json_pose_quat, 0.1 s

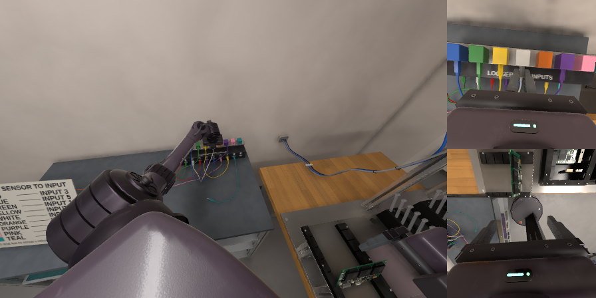R 325 -156 1248, 0 0 -100, -56 -83 0, 110. L 562 551 941, 25 31 -92, 78 -63 0, 11. Base. Head 42 45. Camera 117 57 1591, 52 47 -71, 67 -74 0
{"right": {"position": [0.325, -0.156, 1.248], "rotation": [0.001, 0.956, -0.292, 0.001], "gripper": 0.110}, "left": {"position": [0.562, 0.551, 0.941], "rotation": [0.089, -0.883, -0.422, -0.185], "gripper": 0.011}, "base": [0.000, 0.000, 0.000], "head": [0.734, 0.787]}

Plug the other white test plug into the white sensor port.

{"right": {"position": [0.325, -0.157, 1.248]}, "left": {"position": [0.561, 0.548, 0.941], "rotation": [0.088, -0.884, -0.422, -0.182], "gripper": 0.030}}
